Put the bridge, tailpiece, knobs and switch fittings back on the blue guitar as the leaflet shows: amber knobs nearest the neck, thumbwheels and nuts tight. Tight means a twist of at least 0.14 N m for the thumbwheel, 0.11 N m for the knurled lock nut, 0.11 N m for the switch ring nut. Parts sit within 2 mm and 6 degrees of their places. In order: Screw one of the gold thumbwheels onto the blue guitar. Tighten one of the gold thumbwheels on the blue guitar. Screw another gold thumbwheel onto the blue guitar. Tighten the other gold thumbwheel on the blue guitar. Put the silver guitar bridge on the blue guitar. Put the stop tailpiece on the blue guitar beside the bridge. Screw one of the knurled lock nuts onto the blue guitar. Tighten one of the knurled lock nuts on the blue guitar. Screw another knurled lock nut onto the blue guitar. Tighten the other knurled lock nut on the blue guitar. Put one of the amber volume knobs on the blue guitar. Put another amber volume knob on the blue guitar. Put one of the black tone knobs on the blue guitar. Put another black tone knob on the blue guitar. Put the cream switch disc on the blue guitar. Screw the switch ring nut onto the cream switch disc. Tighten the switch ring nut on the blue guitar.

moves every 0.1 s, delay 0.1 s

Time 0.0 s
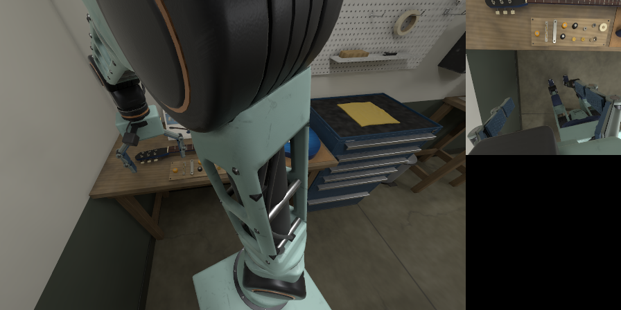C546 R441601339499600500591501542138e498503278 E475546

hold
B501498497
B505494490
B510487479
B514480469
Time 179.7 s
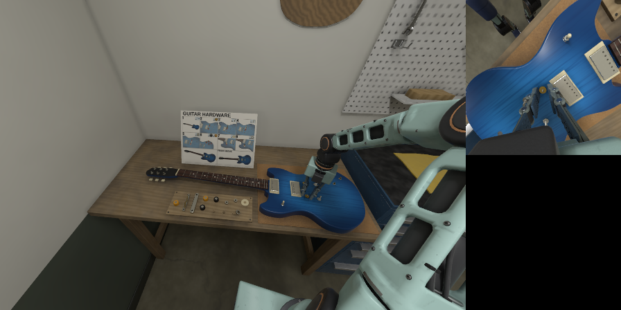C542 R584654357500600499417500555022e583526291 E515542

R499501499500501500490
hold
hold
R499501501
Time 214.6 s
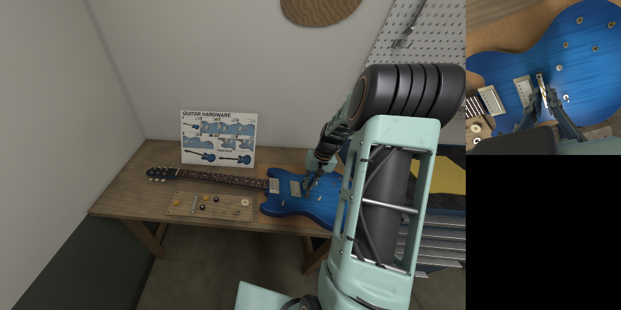C542 R585650365500600501598500482011e555524305 E515542

R500501500
hold
R500502499
hold
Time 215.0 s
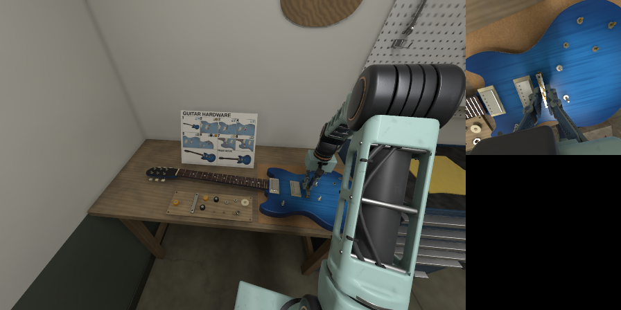C542 R585651366500600501598500482011e555525305 E515542

R500502500
R501501500
R501501500
hold
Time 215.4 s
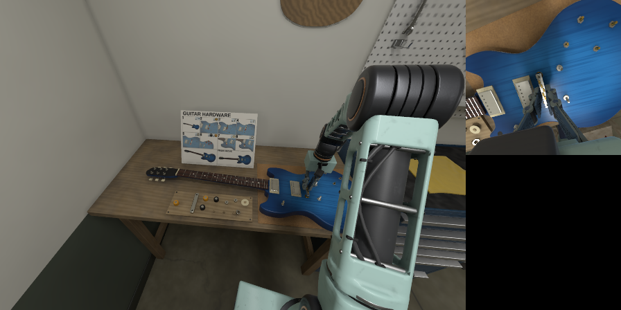C542 R585652365500600501598501482011e555525305 E515542

R501501500
hold
R500502500
hold
hold
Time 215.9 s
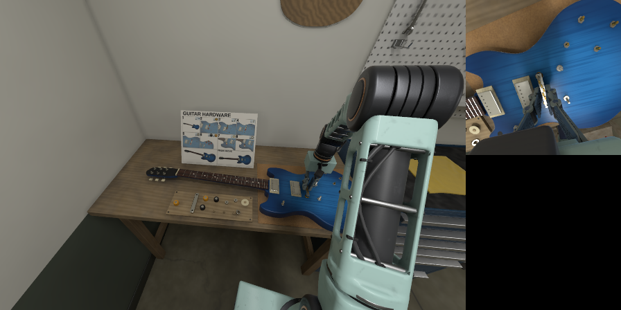C542 R585652365500600501598501482011e555525305 E515542

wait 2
R500501500
hold
R500502500
hold
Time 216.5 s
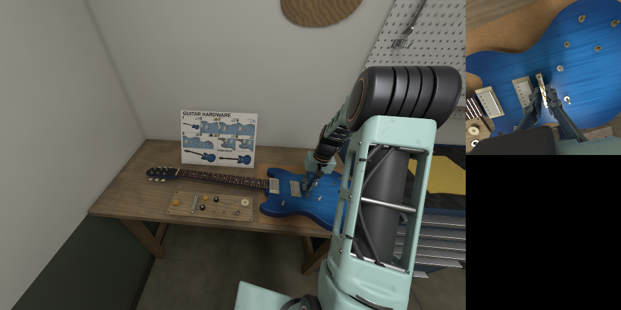C542 R585653365500600501598500482011e555525306 E515542

hold
R501501500
hold
R500501500
R500501500500500500500
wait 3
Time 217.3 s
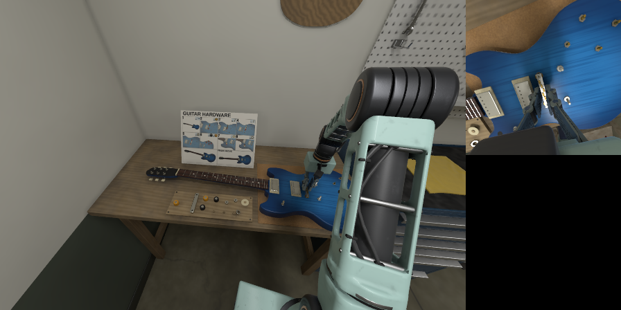C542 R585653366500600500598500482011e556526306 E515542

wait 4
R500502500
R500503500
R500504500
hold
R500505499
hold
hold
R500503499
R500502499500500500514
R500502499500500500510
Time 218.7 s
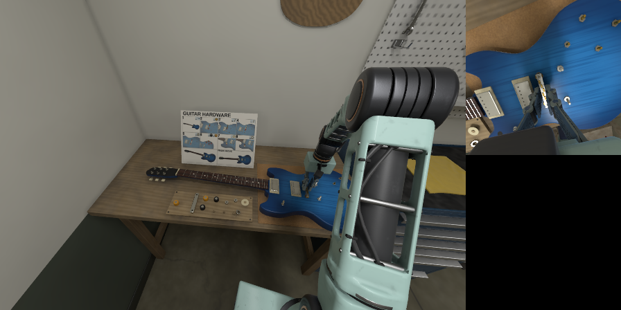C542 R585653366500600501598500482011e556526306 E515542

hold
hold
hold
R499497501
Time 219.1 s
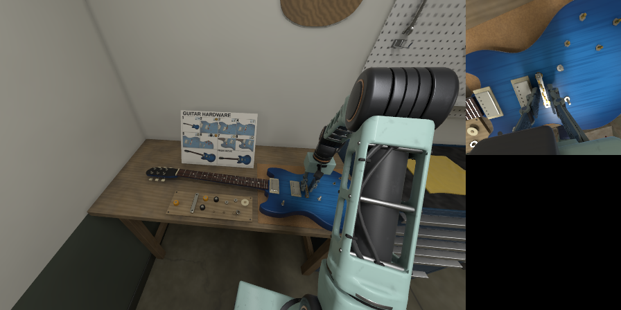C542 R585654365500600501598501482021e556526306 E515542

R499493501
R500488500
R500485499
R500490499
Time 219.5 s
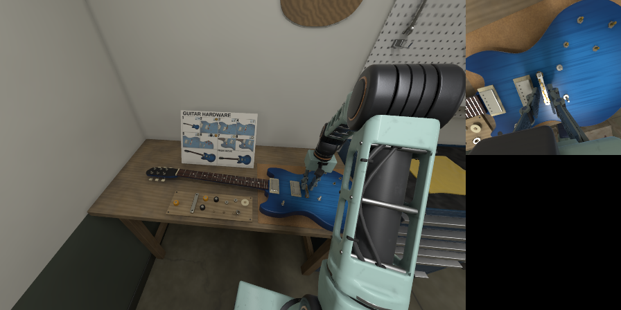C542 R585649365500600501598500482021e555524304 E515542

hold
R500500500
R500500500
R500498500
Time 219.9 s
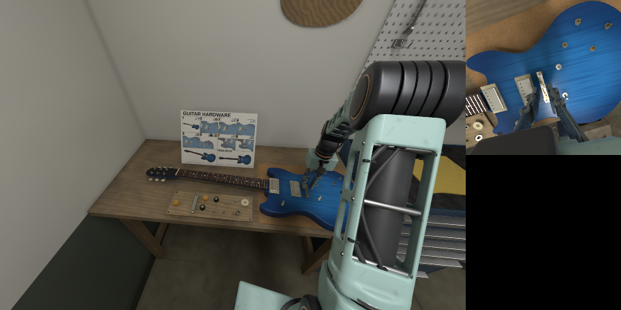C542 R585648365500600501598500482021e555523303 E515542

R500490499
R497481499
R489480497
R480486496500499500500
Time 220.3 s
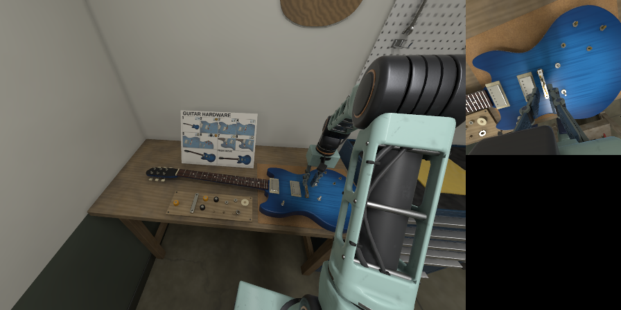C542 R583642365500600501598501482021e553520300 E515542

R475492497
R473495498
R471497499
R469499500
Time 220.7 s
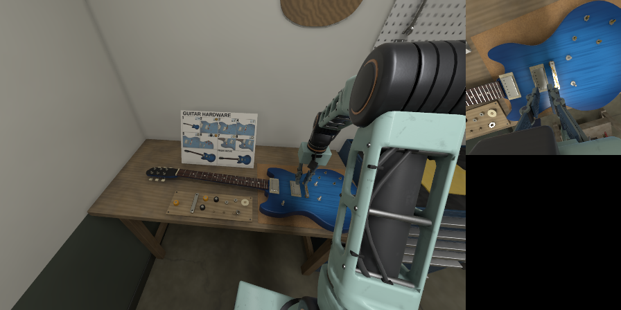C542 R571639364500600501598500483021e547517297 E515542

R467499499500499500500
R465499497
R463498496500499501500
R463499496500499501503
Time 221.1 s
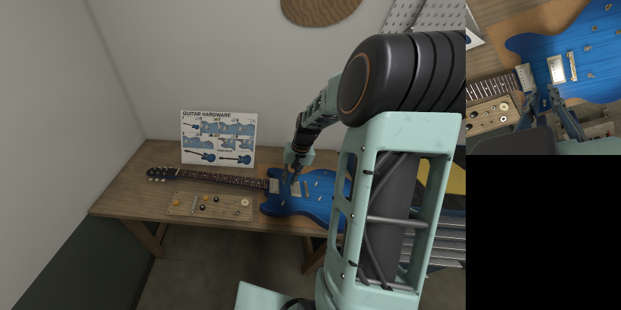C542 R556639363500600501599501484021e542515294 E515542

R460500496
R458500496
R456501496500499500500
R456501496
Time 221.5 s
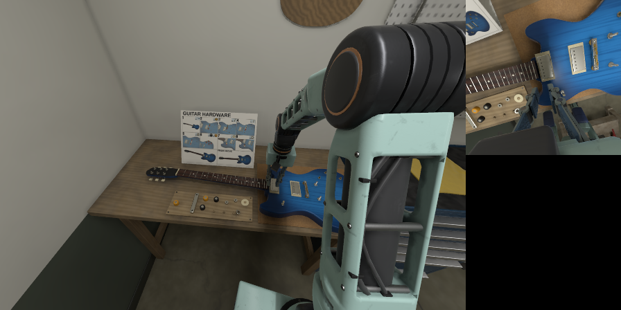C542 R538639361500600501599501485024e535514292 E515542

R455500497
R454499497499499501500
R452500497
R452502496500499500503
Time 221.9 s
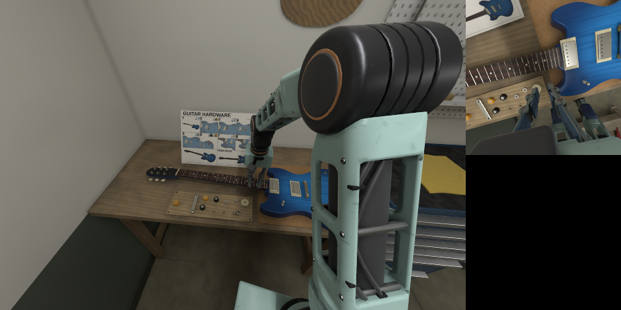C542 R518639360499600500599501486024e528514292 E515542

R452502495
R454500495500499500500
R455499496500499501500
R457499497500499501500
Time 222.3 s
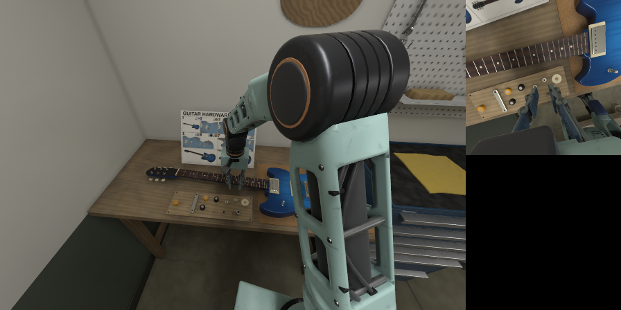C542 R497639358500600501599500487027e521516292 E515542

R459499496
R458500495e480505500
R460501496500499500500
R460501497
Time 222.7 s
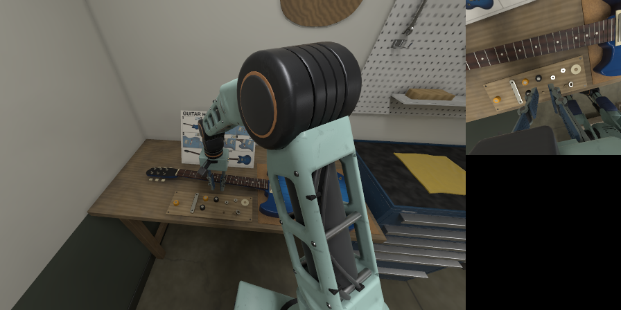C542 R479639356500600501599500488027e512519293 E515542

R463502497500499501500
R465504497
R469508497
R473511498
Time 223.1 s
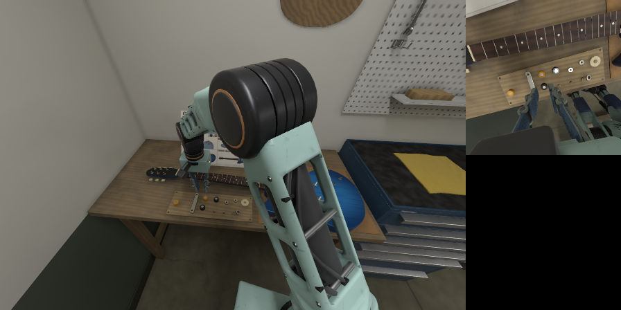C542 R464641355499600500599501489027e505523294 E515542

R478517498501499500500
R483522498
R491526499
R497526500500500501500
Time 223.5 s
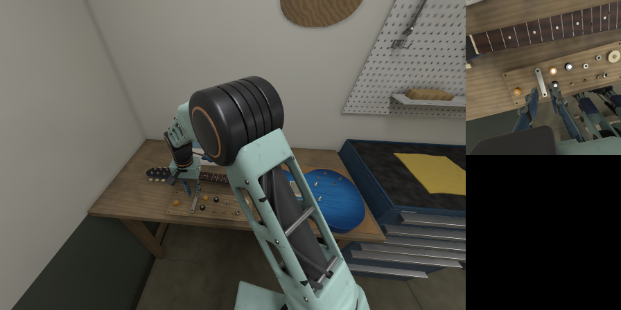C542 R457650354500600501600500490027e499528297 E515542

R500526500
R500525500
R500515500
R500505500
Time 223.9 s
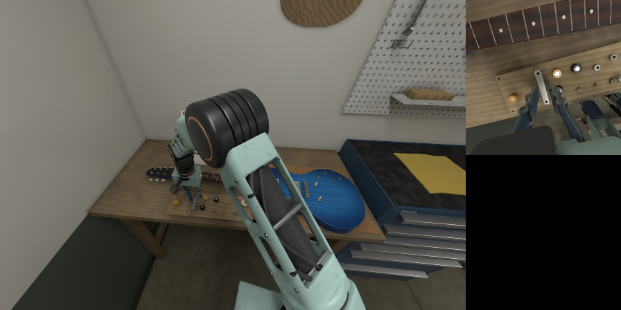C542 R457660354499600501599501490027e497533301 E515542

hold
hold
hold
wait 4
R499502500
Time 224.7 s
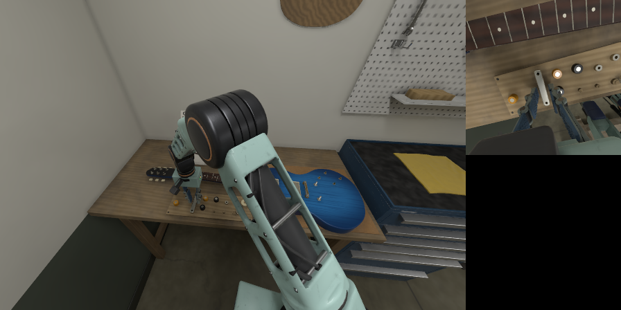C542 R457660355499600501599501490027e497533301 E515542

R498505500
R498508500
R498509500
R499508500
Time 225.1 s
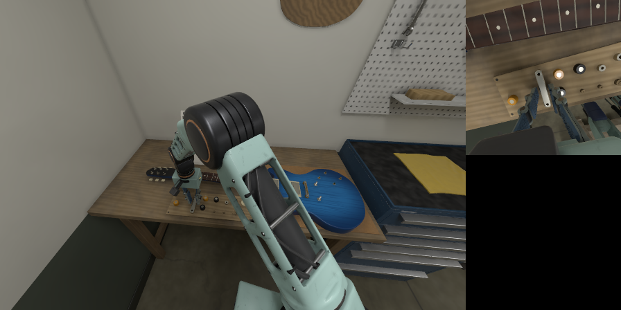C542 R456663355499600501599501490027e496534302 E515542

R499506500
hold
hold
R500500500500500500483
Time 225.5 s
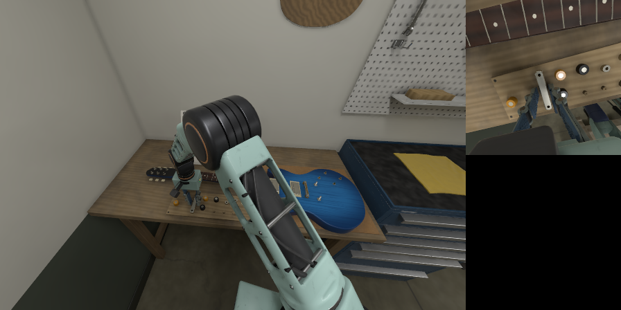C542 R456664355499600501599501490027e495535302 E515542

hold
hold
hold
hold
